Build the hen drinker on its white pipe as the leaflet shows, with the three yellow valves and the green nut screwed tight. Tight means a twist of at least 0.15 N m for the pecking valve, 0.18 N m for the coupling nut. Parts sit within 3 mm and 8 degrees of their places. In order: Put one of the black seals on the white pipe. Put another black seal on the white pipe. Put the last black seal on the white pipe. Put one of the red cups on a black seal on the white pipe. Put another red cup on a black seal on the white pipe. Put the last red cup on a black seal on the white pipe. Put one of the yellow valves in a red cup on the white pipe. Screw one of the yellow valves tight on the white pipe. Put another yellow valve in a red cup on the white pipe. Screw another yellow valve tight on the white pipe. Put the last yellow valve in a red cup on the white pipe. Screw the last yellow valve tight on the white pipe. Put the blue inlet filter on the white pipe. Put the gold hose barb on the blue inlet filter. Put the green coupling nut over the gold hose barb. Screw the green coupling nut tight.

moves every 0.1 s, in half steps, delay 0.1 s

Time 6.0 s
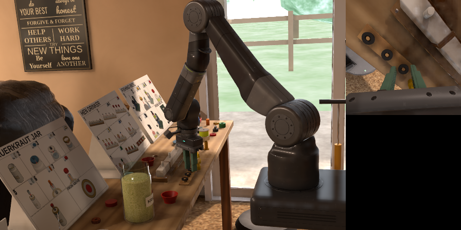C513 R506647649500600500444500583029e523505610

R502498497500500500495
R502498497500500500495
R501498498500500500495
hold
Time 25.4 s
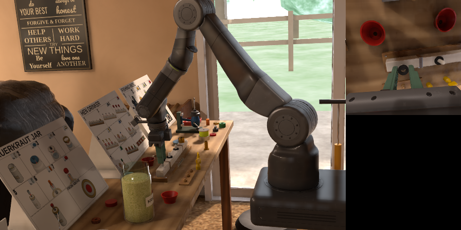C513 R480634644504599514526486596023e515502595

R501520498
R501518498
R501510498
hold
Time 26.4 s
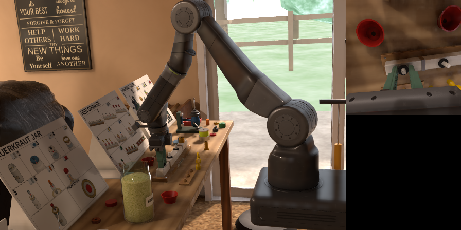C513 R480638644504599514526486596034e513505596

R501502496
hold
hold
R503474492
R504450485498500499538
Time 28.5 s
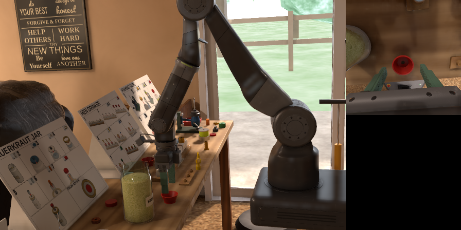C513 R486638589500600500526500597075e516495568

R501536496
R501538496
R503528500500500500500
R504516501
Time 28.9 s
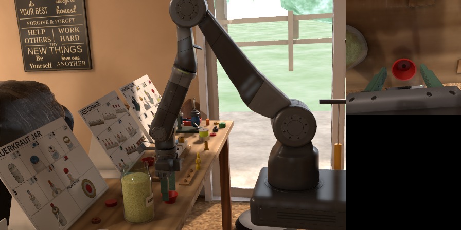C513 R486645588500600500526500597075e510499568

hold
hold
R500498500500500500475
hold
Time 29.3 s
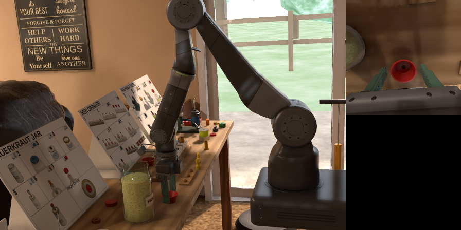C513 R486647588500600500526500597075e508500569

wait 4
R503500500500500500494
hold
hold
R501470506
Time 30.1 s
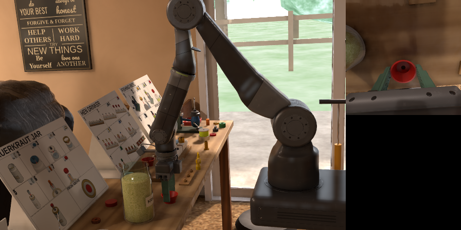C513 R486647589500600500526500597055e508500569

R499442514
R497434539
R495440562
R491454582
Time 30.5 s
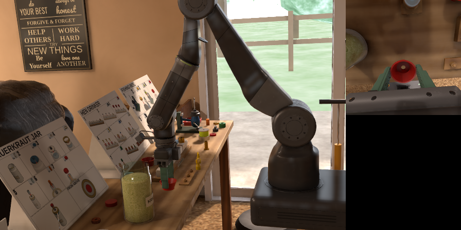C513 R485635595500600500526500597055e517494570

R489470591
R488478593
R489478591
R493478593
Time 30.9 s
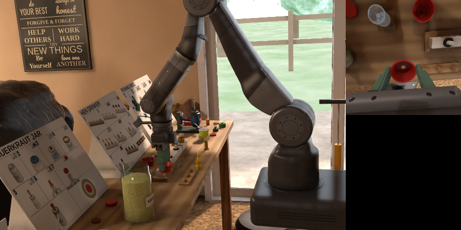C513 R482629615500600499526501597055e522493580

R494480595
R493482589
R492486581
R492494562
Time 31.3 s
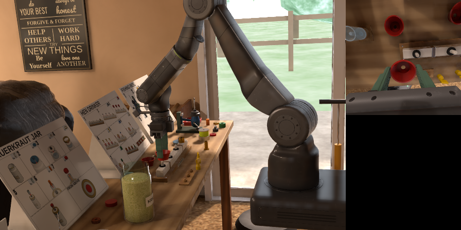C513 R481625635500600499526501597055e523495590

R495502542
R497516523
R498524509
R500518500
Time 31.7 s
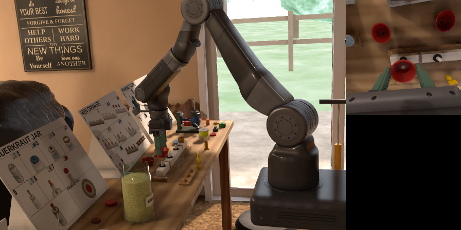C513 R480627644500600500526500597055e521499596

R501504498
hold
hold
R501512498
R501524498
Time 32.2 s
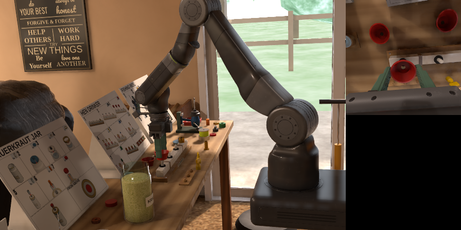C513 R479628644500600500526500597055e520500597

R501528498
R501524498
R501514498
hold
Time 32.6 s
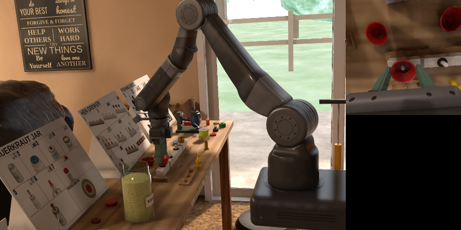C513 R479634644500600500526500597055e517503599

hold
R502500497500500500519
hold
hold
hold
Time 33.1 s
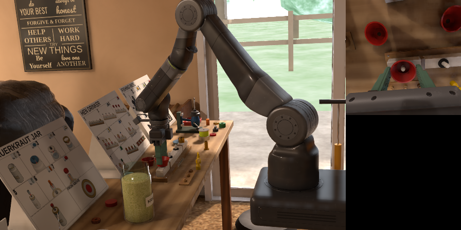C513 R479635644500600500526500597055e517503599

hold
hold
R500494500
R498478499
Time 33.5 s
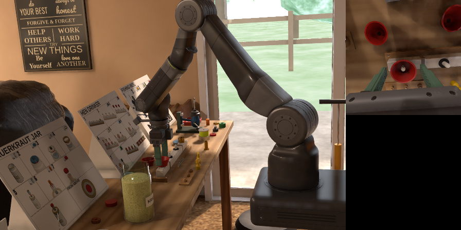C513 R479635644500600500526500597074e517503599

R492464494
R467468484
R440480476
R425494472
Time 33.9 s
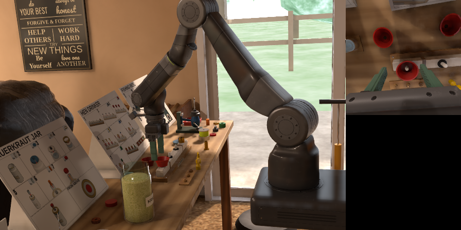C513 R474629642500600500526500597074e518501597

R425504472
R439518475
R453530478
R471540488
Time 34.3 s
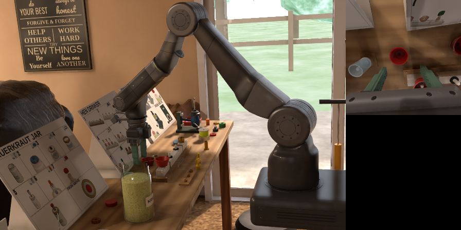C513 R459632636500600500526500597074e510506593

R485540493
R495524496
hold
hold
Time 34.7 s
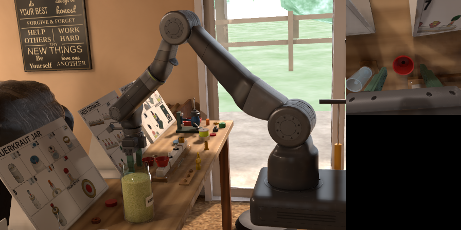C513 R456638635500600500526500597074e504512594

hold
R503518500
R504536498
R504540498
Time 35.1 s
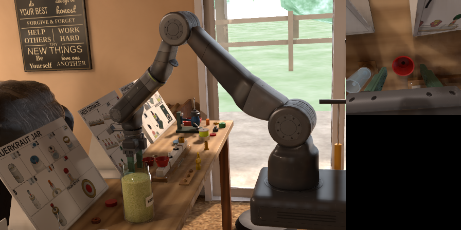C513 R456641635500600500526500597074e504513594

R503530500
R503516500
R501504498
hold
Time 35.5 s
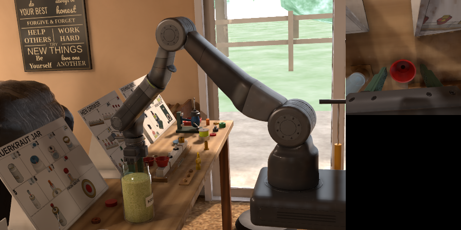C513 R456647635500600500526500597074e501517595

R501498498500500500475
hold
hold
hold
hold
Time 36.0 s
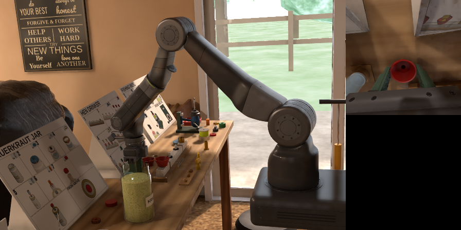C513 R456647635500600500526500597055e501517595

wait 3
R503464500
R506430505
R518414516
R529416531
